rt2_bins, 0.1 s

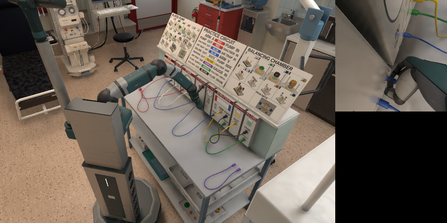R 564 -486 912, 75 4 -66, -55 -51 -66, 1, tips 17 35 105, 18 57 108, 6 46 62. Base. Camera -825 -527 1978, 75 16 -64, 21 -98 0

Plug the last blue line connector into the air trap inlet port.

0 127 128 128 128 128 128 255 127 126 130 128 131 130 128 128 128 128 128 128
